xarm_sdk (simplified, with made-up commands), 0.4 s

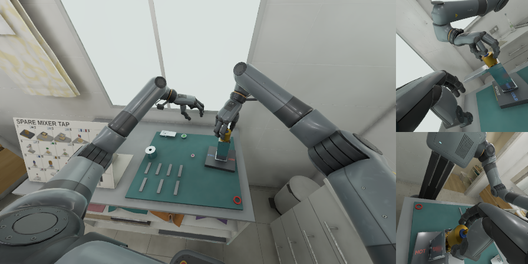R 568 11 210, -1 0 -100, -83 55 1, 49, tips 17 14 124, 26 79 125, 6 79 125, -13 41 67. L 660 179 204, 13 -32 -94, -35 87 -35, 47, tips 17 -15 124, 26 -78 125, 6 -78 125, -13 -41 66. Base. Head 15 43. Camera 131 23 599, 71 19 -68, 26 -97 0
right.set_servo_cartesian([568.5, 11.4, 210.0, 179.6, -0.4, -123.7])
right.set_gripper_position(433)
right.move_thumb(16.9, 13.8, 123.7)
right.move_index(26.5, 79.1, 124.6)
right.move_middle(5.6, 79.3, 124.9)
right.move_ring(-13.1, 40.5, 66.7)
left.set_servo_cartesian([660.4, 178.6, 204.0, -159.6, 0.3, -158.0])
left.set_gripper_position(417)
left.move_thumb(16.7, -14.9, 123.5)
left.move_index(26.4, -78.3, 124.6)
left.move_middle(5.6, -78.5, 124.8)
left.move_ring(-13.2, -40.7, 66.3)
base.move(0.0, 0.0, 0.0)
head.move(14.8, 42.6)

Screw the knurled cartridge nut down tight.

right.set_servo_cartesian([568.2, 10.7, 210.0, 179.7, -0.2, -122.7])
right.set_gripper_position(431)
right.move_thumb(16.9, 14.1, 123.7)
right.move_index(26.7, 78.8, 124.5)
right.move_middle(5.6, 79.2, 124.9)
right.move_ring(-13.2, 40.5, 66.8)
left.set_servo_cartesian([660.2, 177.5, 204.4, -159.6, 0.3, -158.0])
left.set_gripper_position(416)
left.move_thumb(16.8, -14.9, 123.5)
left.move_index(26.7, -78.4, 124.6)
left.move_middle(5.6, -77.9, 124.8)
left.move_ring(-13.3, -40.7, 66.4)
